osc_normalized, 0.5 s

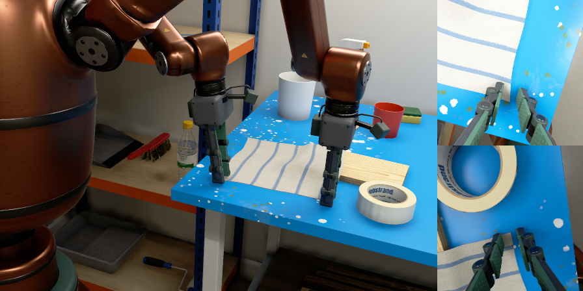R 228 -667 22, 4 0 -100, -100 -2 -4, 25. L 213 -430 25, 4 -15 -99, -100 -3 -4, 25. Camera -709 -777 522, 85 33 -41, 38 -92 5

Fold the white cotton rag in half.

[0.001, 0.000, 0.000, 0.000, 0.000, 0.000, 0.64, 0.016, -0.002, 0.002, 0.000, 0.000, 0.000, 0.63]
